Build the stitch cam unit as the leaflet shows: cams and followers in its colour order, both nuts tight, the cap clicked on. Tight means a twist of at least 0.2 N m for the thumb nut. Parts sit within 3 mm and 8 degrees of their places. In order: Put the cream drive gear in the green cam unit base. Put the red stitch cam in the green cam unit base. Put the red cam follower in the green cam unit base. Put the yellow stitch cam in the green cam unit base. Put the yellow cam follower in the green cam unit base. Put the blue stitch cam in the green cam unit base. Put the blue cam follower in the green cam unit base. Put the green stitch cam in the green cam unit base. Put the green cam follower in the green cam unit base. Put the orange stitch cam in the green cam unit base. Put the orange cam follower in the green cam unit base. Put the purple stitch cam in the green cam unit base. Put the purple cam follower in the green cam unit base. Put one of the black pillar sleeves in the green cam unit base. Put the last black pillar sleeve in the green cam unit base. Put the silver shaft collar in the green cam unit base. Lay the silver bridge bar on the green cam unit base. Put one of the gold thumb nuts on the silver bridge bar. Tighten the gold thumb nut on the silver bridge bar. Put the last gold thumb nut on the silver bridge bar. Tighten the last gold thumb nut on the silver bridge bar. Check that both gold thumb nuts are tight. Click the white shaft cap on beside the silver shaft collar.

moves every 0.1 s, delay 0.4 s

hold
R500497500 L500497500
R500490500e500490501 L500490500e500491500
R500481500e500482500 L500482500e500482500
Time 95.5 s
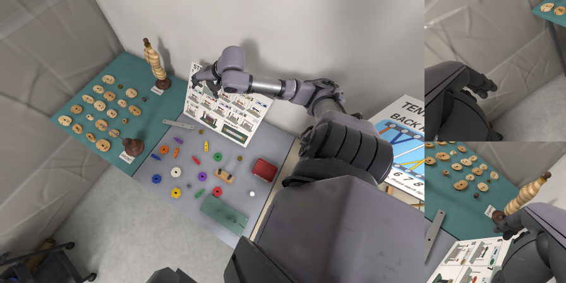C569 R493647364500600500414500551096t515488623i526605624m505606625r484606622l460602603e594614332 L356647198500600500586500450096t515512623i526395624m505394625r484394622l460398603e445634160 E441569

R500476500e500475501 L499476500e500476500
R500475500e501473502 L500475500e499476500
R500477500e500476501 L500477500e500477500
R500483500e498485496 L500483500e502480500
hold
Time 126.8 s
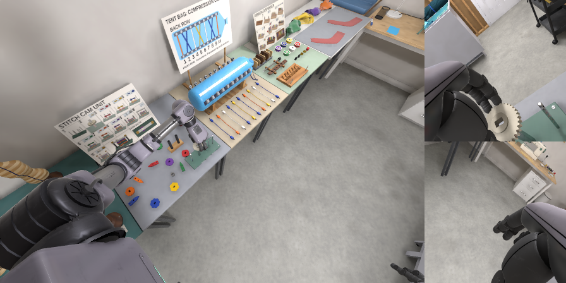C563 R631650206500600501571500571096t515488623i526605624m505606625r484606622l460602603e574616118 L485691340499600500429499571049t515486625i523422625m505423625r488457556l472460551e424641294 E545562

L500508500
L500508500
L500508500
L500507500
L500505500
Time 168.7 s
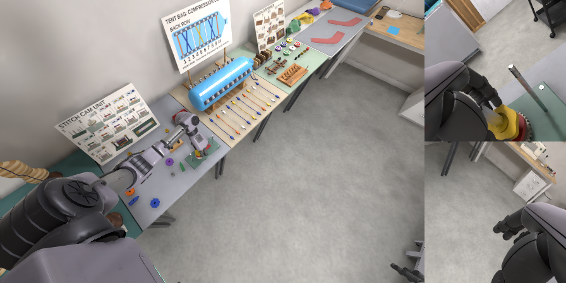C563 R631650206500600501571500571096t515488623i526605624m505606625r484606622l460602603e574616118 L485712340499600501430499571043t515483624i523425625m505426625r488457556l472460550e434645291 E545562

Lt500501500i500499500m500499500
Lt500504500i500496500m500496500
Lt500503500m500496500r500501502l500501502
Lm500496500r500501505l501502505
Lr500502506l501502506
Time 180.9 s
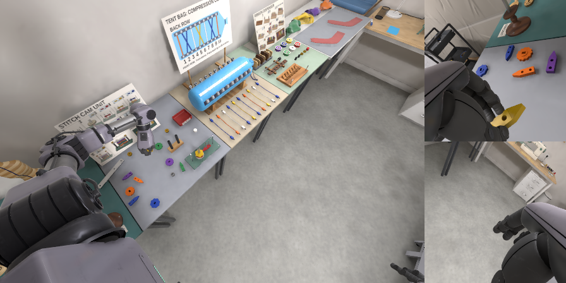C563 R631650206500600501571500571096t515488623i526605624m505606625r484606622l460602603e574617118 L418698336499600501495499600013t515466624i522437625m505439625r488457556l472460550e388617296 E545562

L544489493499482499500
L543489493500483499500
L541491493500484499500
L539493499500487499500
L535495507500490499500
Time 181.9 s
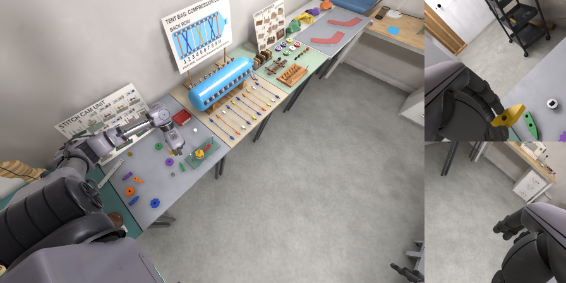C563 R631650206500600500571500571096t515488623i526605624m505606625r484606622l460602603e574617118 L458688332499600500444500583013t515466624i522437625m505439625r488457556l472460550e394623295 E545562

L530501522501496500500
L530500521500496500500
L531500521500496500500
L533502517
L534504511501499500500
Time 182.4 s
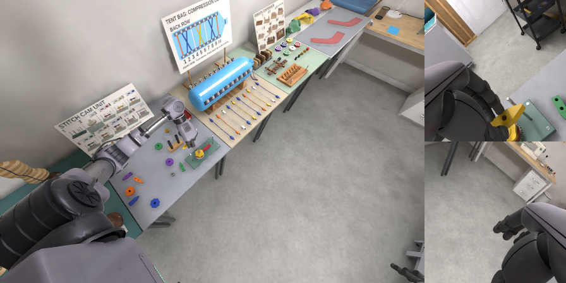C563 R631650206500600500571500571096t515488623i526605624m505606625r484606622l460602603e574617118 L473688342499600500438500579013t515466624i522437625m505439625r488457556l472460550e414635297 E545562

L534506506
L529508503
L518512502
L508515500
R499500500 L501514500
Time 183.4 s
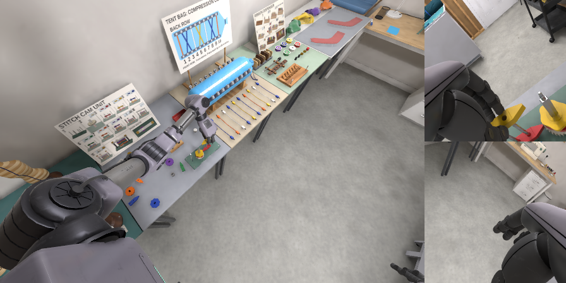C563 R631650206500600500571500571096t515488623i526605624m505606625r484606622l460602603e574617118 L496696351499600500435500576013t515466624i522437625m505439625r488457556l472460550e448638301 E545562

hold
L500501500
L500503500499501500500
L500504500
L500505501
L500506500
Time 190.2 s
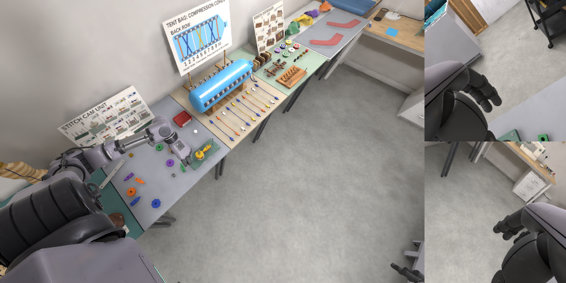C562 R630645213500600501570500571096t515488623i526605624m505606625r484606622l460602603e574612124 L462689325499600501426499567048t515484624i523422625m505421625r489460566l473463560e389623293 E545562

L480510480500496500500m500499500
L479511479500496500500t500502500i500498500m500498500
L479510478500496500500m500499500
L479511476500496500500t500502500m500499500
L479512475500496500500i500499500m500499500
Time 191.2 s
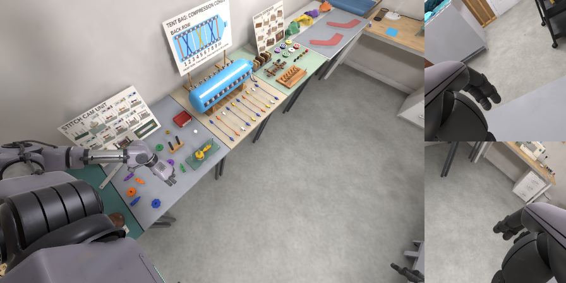C562 R630645213500600501570500571096t515488623i526605624m505606625r484606622l460602603e574612124 L441701301499600500417499555057t514489624i524417625m505417625r489460566l473463560e369600287 E545562

L480515472500496500500
L484513476500497500500
L488512480500498500500
L492513485
L494514488
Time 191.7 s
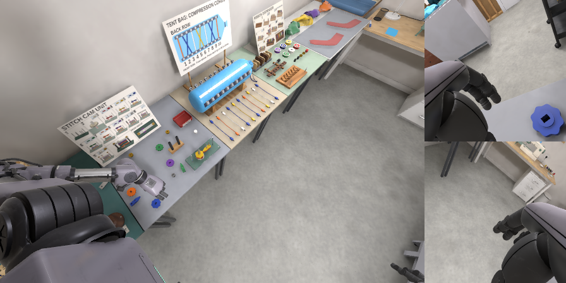C562 R630645213500600501570500571096t515488623i526605624m505606625r484606622l460602603e574612124 L432708286499600500412499548057t515489624i524417625m505417625r489460566l473463560e365600275 E545562

L497513493
L499510497
hold
L500502500499499500500
hold
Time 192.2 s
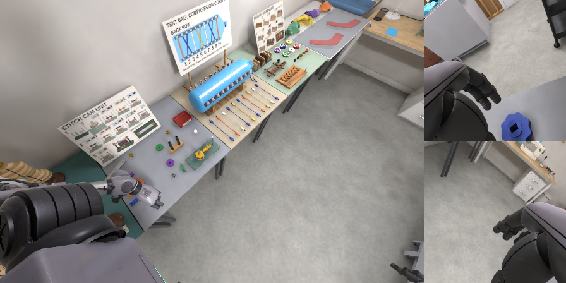C562 R630645213500600501570500571096t515488623i526605624m505606625r484606622l460602603e574612124 L427715278499600500411499546057t515489624i524417625m505417625r489460566l473463560e364604262 E545562

L500500500500500500500
hold
hold
L500502500
L501504500
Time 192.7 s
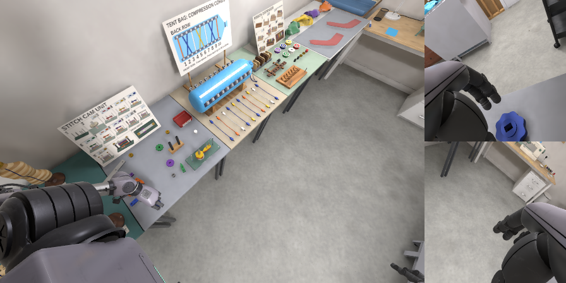C562 R630645213500600501570500571096t515488623i526605624m505606625r484606622l460602603e574612124 L426717277499600499411500545057t515489624i524417625m505417625r489460566l473463560e365607260 E545562

L501507501
L501509501
L501510500
L501510500
L500508500
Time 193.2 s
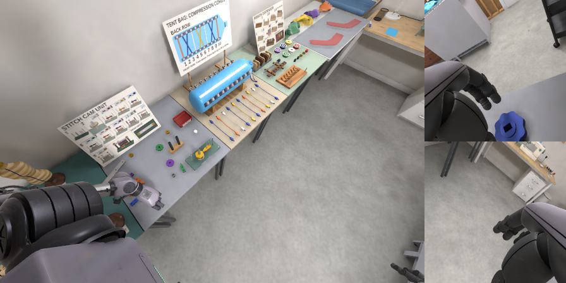C562 R630645213500600501570500571096t515488623i526605624m505606625r484606622l460602603e574612124 L427718277499600500411500546057t515489624i524417625m505417625r489460566l473463560e366608259 E545562

L500506500
hold
hold
hold
Lt500496500i500504500m500504500
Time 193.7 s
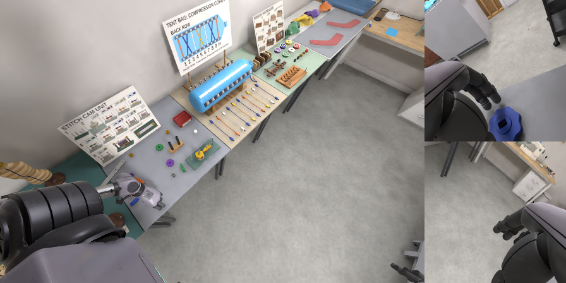C562 R630645213500600501570500571096t515488623i526605624m505606625r484606622l460602603e574612124 L427723278499600500411500546057t515489624i524417625m505417625r489460566l473463560e369613255 E545562

Lt500494500i500505500m500505500
Li500505500m500505500
Lt500496500i500505500m500505500
Lt500496500i500505500m500505500
Li500505500m500505500
Lt501501500i500499500m500505500
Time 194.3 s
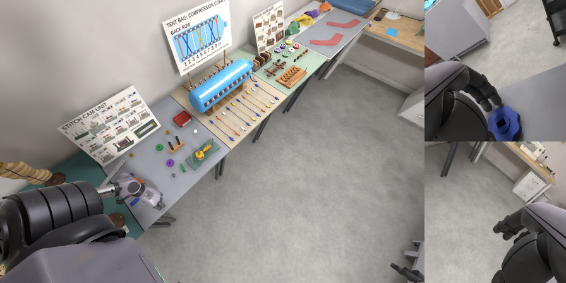C562 R630645213500600501570500571096t515488623i526605624m505606625r484606622l460602603e574612124 L427723278499600500411500546048t515484624i523422625m505422625r489460566l473463560e369614255 E545562

L500501500t501498500i500501500m500501500
Lt501493499i500503499m500501499r500500499l500500499
Lt500488498i500506499m500503498r500500497l500500497
Lt500487498m500505498
Li500506500m500505499r500500497l500500497
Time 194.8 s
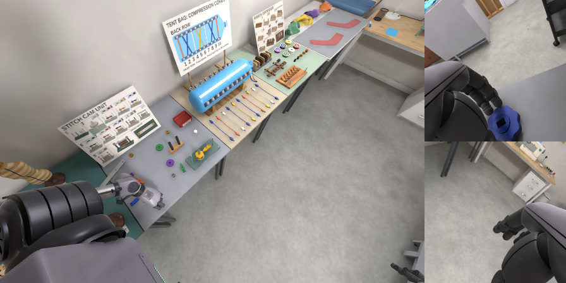C562 R630645213500600501570500571096t515488623i526605624m505606625r484606622l460602603e574612124 L427723278499600500411500546044t515485624i523424625m505427626r489460566l473463560e369614255 E545562

Lt501493500i500504500m500503500r500500497l500500498
Ll500500498
Lr500499498l500499498
hold
hold
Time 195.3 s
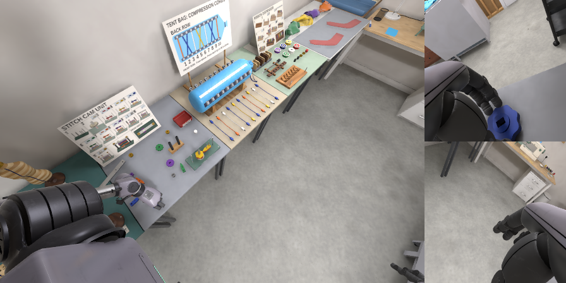C562 R630646213500600501570500571096t515488623i526605624m505606625r484606622l460602603e574612124 L427723277499600500411499546041t514482624i523425625m505427625r489460562l473462556e369614255 E545562

L501498500
L501495500
L500492500t501491499i500505499m500504499
L500490500i500505499m500504499
L500488500t500494499i500504500m500504500
L501487502t500494499i500504500m500504500r500499499l500499499
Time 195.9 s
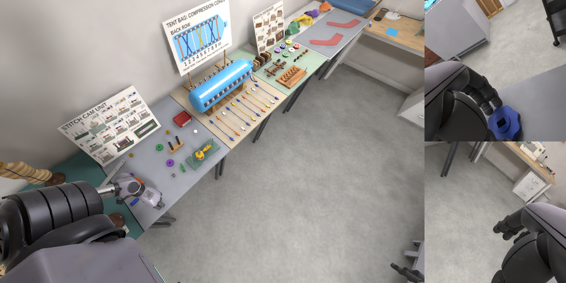C562 R630645213500600501570500571096t515488623i526605624m505606625r484606622l460602603e574612124 L427722278499600500411499546037t515479624i523426625m505428625r488459559l473462554e369613255 E545562

L503484506500501500500t499501501i500500501m500500501r500501507l500501506
L507481513500502500500t500500501i500502500m500503500
L511478520500503500500t500499501i500504500m500504500
L515478526500504500500t500496500
L519479530500504500500t500496500i500504500m500504500
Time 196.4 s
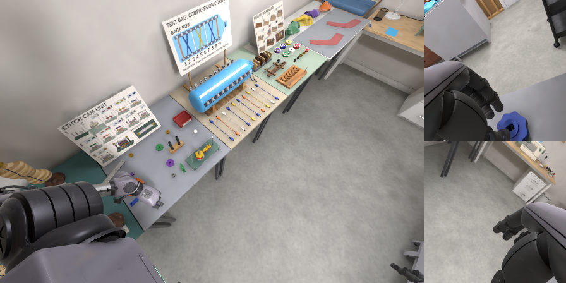C562 R630645213500600501570500571096t515488623i526605624m505606625r484606622l460602603e574612124 L428716278499600500411499546023t515471623i522432625m505434625r488459560l473462555e365607260 E545562

L522481533500505500500t500496500i500504500m500504500
L523482535500505500500t500496500i500504500m500504500
L524483535500505499500t500496500i500504500m500504500
L523484532500505499500t500496500i500504500m500504500
L522485530500505500500t500496500i500504500m500504500
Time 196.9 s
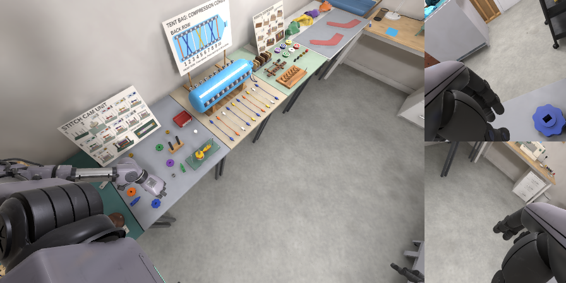C562 R630645213500600500570500571096t515488623i526605624m505606625r484606622l460602603e574612124 L434706290499600500414499551016t515468624i522437625m505439625r489460566l473462560e365600275 E545562

L521487527500506500500t500496500i500504500m500504500
L521489524500506500500t500496500i500504500m500504500
L521489522500506500500t500496500i500505500m500504500
L520489521500506500500t500498500i500502500m500499500
L519489520500506500500t500495498i500503499m500502499r500500499l500500499
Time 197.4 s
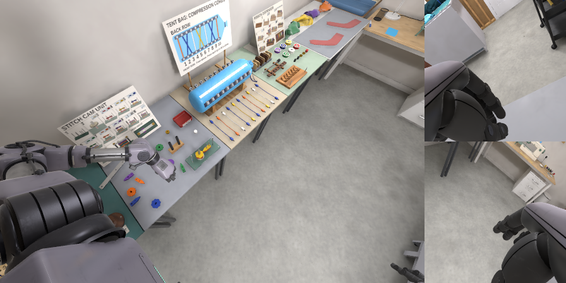C562 R630645213500600501570500571096t515488623i526605624m505606625r484606622l460602603e574612124 L446698307499600500419499559003t515462624i521443625m505445625r489460566l473462560e371602289 E545562

L519490520500506500500t501490497i500505498m500505498r500500497l500500497
L519490520500505500500t501488496i500506498m500506498
L519490521500505500500m500505498r500500497l500500497
L519491520501505500500r500500497l500500498
L519492520501504500500r500500497l500500498
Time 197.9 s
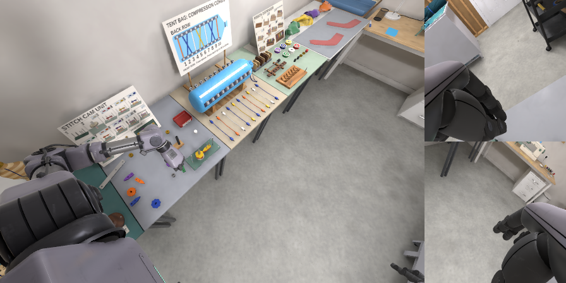C562 R630645213500600500570500571096t515488623i526605624m505606625r484606622l460602603e574612124 L456692318499600500426500568000t515458624i521447625m505448625r489460566l473462559e380613291 E545562

L520496520500502501500r500500497l500500498
L522499523r500500497l500500498
L523501523r500499497l500499498
L523501523l500499498
L523501523r500499498
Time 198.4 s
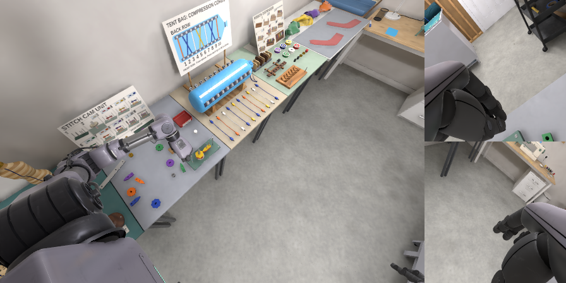C562 R630646213500600500570500571096t515488623i526605624m505606625r484606622l460602603e574612124 L466688328500600500432500573000t515456624i521447625m505450624r489460561l473462555e392625293 E545562

L524501523r500499499l500499499
L521503521r500499499l500499499
L517505518r500499499l500499499
L510506510r500499499l500499499
L504506504
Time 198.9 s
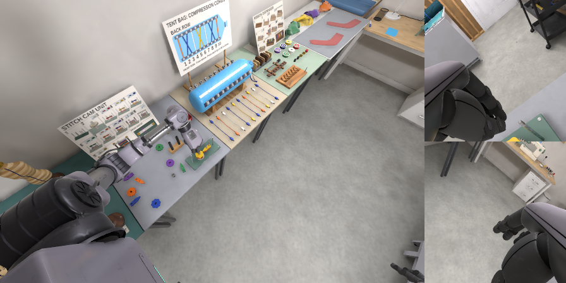C562 R630645213500600500570500571096t515488623i526605624m505606625r484606622l460602603e574612124 L477688340499600500432500573000t515456624i521447625m505450624r488459557l473461552e413636297 E545562

hold
hold
hold
hold
L498497497
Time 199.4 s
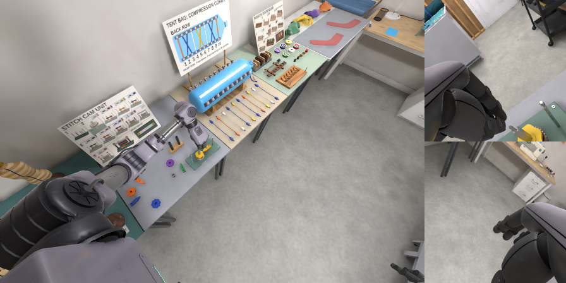C562 R630645213500600500570500571096t515488623i526605624m505606625r484606622l460602603e574612124 L483691346499600500432500573000t515456624i521447625m505450624r488457556l472460551e426638299 E545562

L495494494t501494498i500504498m500502499r500501502l500501502
L488494488500499500500t500502499i500499499m500496500r500501505l500501504
L483496484500498500500t500503501i500499500m500496501r500502509l501503506
L479499480500498500500t500507501i500496501m500494501r500502508l501502506
L478500479500498499500t500504501i500498501m500496501r500501505l500501505
L478501478499498499500t500506500i500495500m500494500
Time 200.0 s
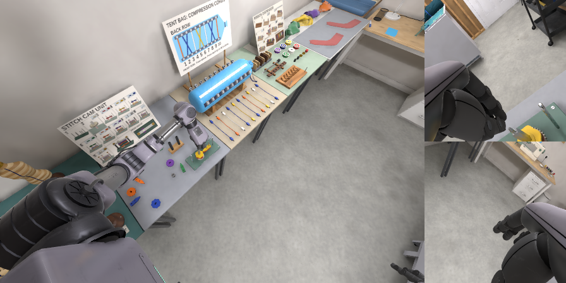C562 R630645213500600501570500571096t515488623i526605624m505606625r484606622l460602603e574612124 L482689345499600500432499573000t515457624i521447625m505450624r488458557l472461552e422638298 E545562

L479500479499497500500t500501500i500499500m500499500
L479501480500497500500t500503500i500497500m500497500
L479502480500497500500t500501500i500499500m500499500
L480503480t500505500i500496500m500496500
L482505480499497499500t500501500i500499500m500499500
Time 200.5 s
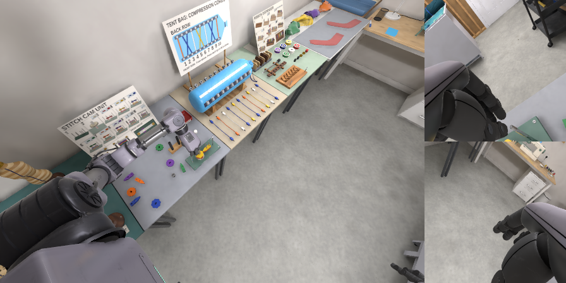C562 R630645213500600501570500571096t515488623i526605624m505606625r484606622l460602603e574612124 L473689335499600501430499571005t515463625i521443626m505443625r489460566l473463559e406633295 E545562

L482508481499496499500t500503500i500496500m500497500
L481510480500496500500t500501500i500499500m500499500
L482510481500497500500t500504500i500496500m500496500
L482510481500497500500t500501500i500499500m500499500
L481510480500496500500t500504500i500496500m500497500
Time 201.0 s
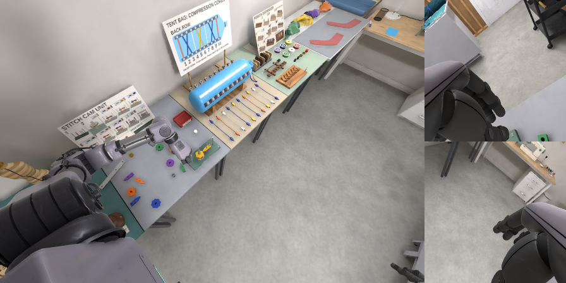C562 R630645213500600501570500571096t515488623i526605624m505606625r484606622l460602603e574612124 L462690324499600500426499567013t515467625i522439626m505439625r489460566l473463560e385620292 E545562

L481510479500496500500t500501500i500499500m500499500
L480510478500496500500t500504500i500496500m500496500
L480511479500496500500t500501500i500499500m500499500
L479512477499496500500t500504500i500497500m500496500
L478514474499496500500t500506500i501494500m500494500
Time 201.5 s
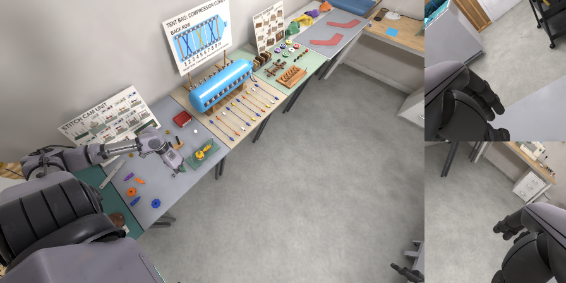C562 R630645213500600501570500571096t515488623i526605624m505606625r484606622l460602603e574612124 L453695315499600500422499562019t515470625i522436626m505436625r489460566l473463560e377612290 E545562

L477514470500495500500t500509500i501491500m500491500
L478515468500495500500t500511500i501489500m500490500
L479515469500495500500t500511500i501489500m500489500
L480517470500495500500
L480516470500495500500m500496500
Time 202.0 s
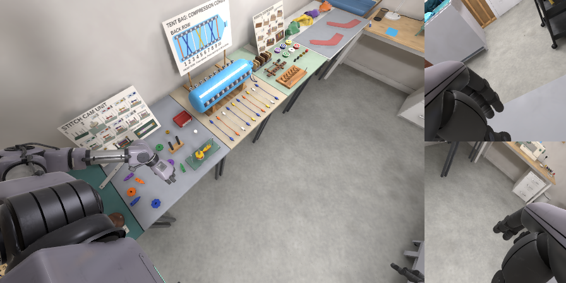C562 R630645213500600501570500571096t515488623i526605624m505606625r484606622l460602603e574612124 L441702302499600500417499556032t515477625i523429626m505429625r489460566l473463560e369601285 E545562

L482514473500495500500
L485512477500496500500
L488512480500497500500
L493513486
L496514490500499500500
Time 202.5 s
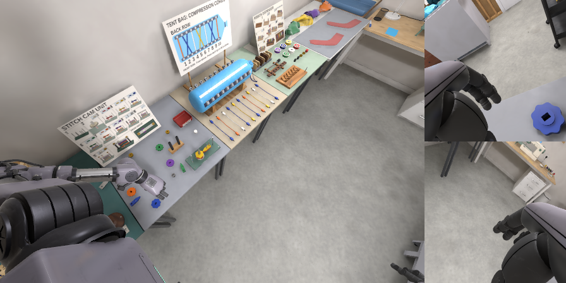C562 R630645213500600501570500571096t515488623i526605624m505606625r484606622l460602603e574612124 L432709287499600500413499549056t514488625i524417626m505417625r489460566l473463560e365601273 E545562

L499513495
L499510498
L500506500
L500502500
hold
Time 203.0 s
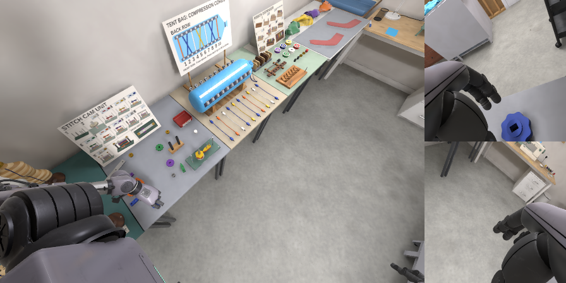C562 R630645213500600501570500571096t515488623i526605624m505606625r484606622l460602603e574612124 L427716278499600500410499545057t514489625i524417626m505417625r489460566l473463560e365605261 E545562

hold
hold
L500502500
L500504500
L500507500
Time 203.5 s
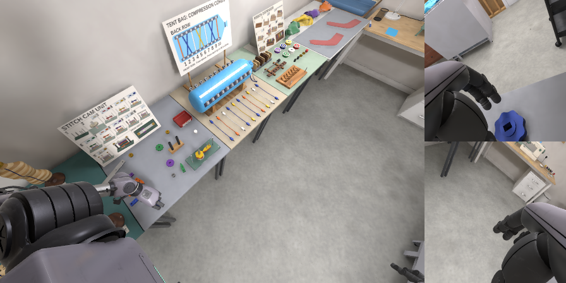C562 R630645213500600501570500571096t515488623i526605624m505606625r484606622l460602603e574612124 L426718278499600500410499544057t514489625i524417626m505417625r489460566l473463560e366608258 E545562

L500509500
L500510500
L500510499
L500508500
L500506500
hold
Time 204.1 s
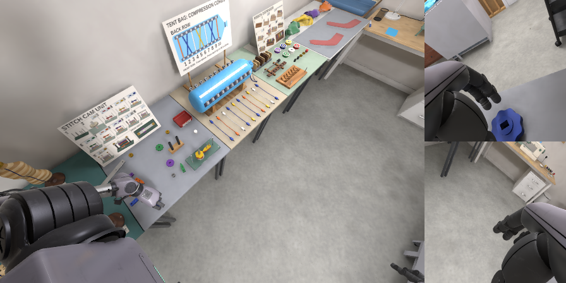C562 R630645213500600501570500571096t515488623i526605624m505606625r484606622l460602603e574612124 L426721278499600500410499544057t514489625i524417626m505417625r489460566l473463560e367611256 E545562

hold
Lt501501500
hold
Lt501498500i500501500m500501501
Lt500495500i500505500m500505500
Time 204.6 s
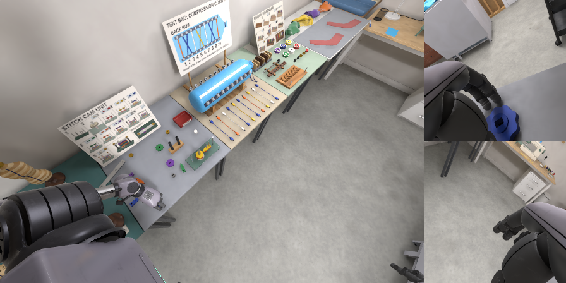C562 R630646213500600501570500571096t515488623i526605624m505606625r484606622l460602603e574612124 L427724277500600500410500544057t515489625i524417626m505417625r489460566l473463560e369614254 E545562

hold
Lm500505500
Lt500495500i500505500m500505500
Lm500505500
Lm500505500
Lt501495500i500505500m500505500
Lm500505500
Lt501499500i500505500m500499500
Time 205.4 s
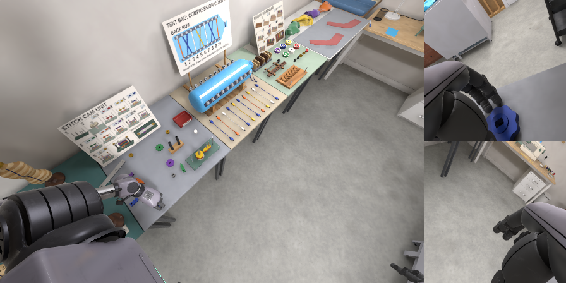C562 R630646213500600501570500571096t515488623i526605624m505606625r484606622l460602603e574612124 L427724277499600500410500544050t514487625i524420626m505424625r489460566l473463560e369614254 E545562

Li499506500
hold
Li499506500
Li499507500
Li499507499
Li499508499
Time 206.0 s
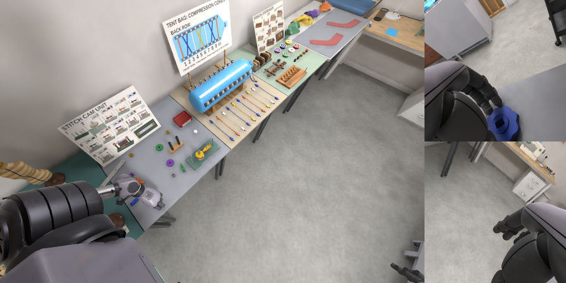C562 R630645213500600501570500571096t515488623i526605624m505606625r484606622l460602603e574612124 L427724277500600499410500544048t515487625i523422626m505426625r489460566l473463560e369614254 E545562

L498499501i499508499
L499494500t500497500i500503500m500501500
L499490501t500490499i500502499m500503499r500500499l500500498
L500489500t501485498i500504499m500505499r500500497
L500489501i500506499m500505499l500500497
L500490500i499509499m500506499r500500497
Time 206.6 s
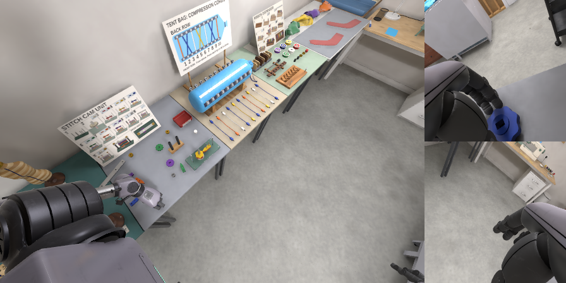C562 R630645213500600501570500571096t515488623i526605624m505606625r484606622l460602603e574612124 L426723277499600500410500544046t515488625i523427626m505426625r489460566l473463560e368613255 E545562

L500493500r500500497l500500498
Ll500500498
Lr500500497l500500498
hold
L500499501t501487498r500499497l500499498
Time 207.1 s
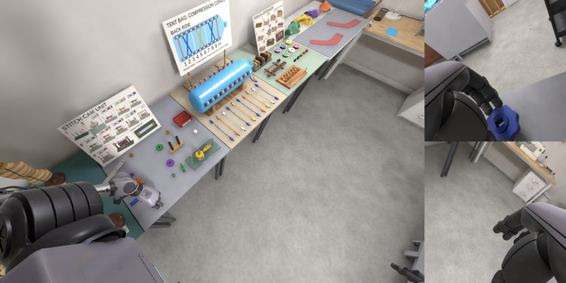C562 R630645213500600501570500571096t515488623i526605624m505606625r484606622l460602603e574612124 L426718278499600500410499544043t515484624i523426626m505427625r489460562l473463556e366608258 E545562

L502494504500501500500
L505488510500502500500
L509482517500503500500r500499499l500499498
L513479522500504500500
L518479528500505500500
